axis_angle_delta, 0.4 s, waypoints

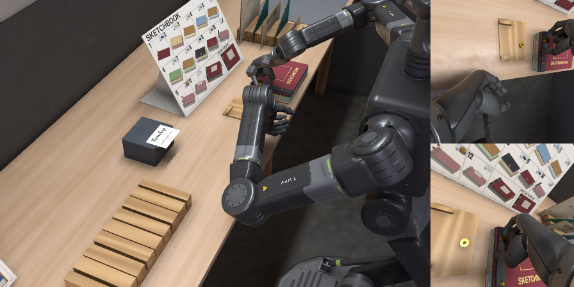R 477 -322 39, -1 1 -100, 94 -35 -1, 7, tips 17 31 106, 18 63 107, 7 45 62, -10 43 56, -22 42 51. L 321 -135 89, -57 -73 -38, -57 1 82, 18, tips 15 -30 125, 21 -64 126, 4 -63 126, -12 -64 122, -27 -66 109. Base. Camera 5 1027 1016, 33 -68 -66, -90 -43 0

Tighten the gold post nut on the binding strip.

right position: 0.1 0.0 0.2; rotation: -0.91 0.07 -0.41 0.1; gripper: 1.2; thumb: 0.0 -0.3 0.1; index: -0.1 0.2 0.0; middle: 0.0 -0.1 0.7; ring: 0.0 -0.1 0.4; little: 0.1 -0.2 0.4
left position: 0.0 0.0 0.0; rotation: 0.31 -0.95 -0.04 0.1; gripper: 1.8; thumb: 0.0 0.0 0.0; index: 0.0 0.0 0.0; middle: 0.0 -0.1 0.0; ring: 0.0 -0.1 0.0; little: 0.0 0.0 0.0
base: 0.0 0.0 0.0
